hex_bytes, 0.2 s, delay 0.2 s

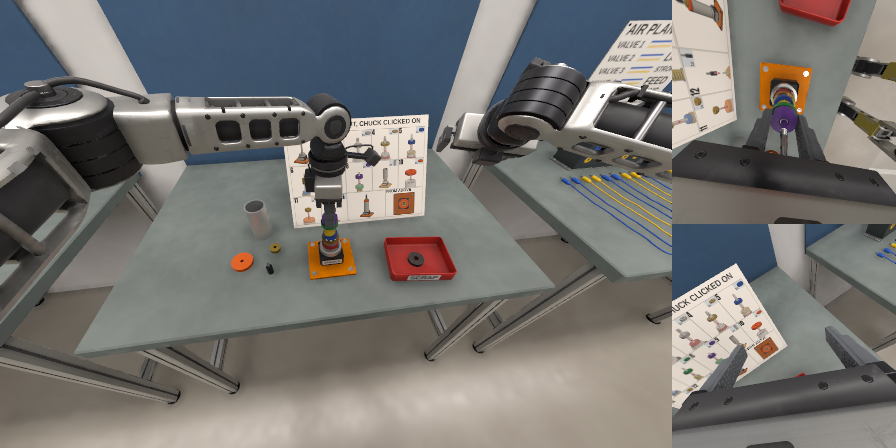R 278 224 427, 23 65 73, 95 0 -30, 110. L -13 346 360, 0 100 0, 2 0 -100, 33. Base. Head 0 46. Camera 510, 0 72 70, 100 0 0

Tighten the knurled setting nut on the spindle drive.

8008008008008008000008007FF8007E5805A67CE4800800800800800
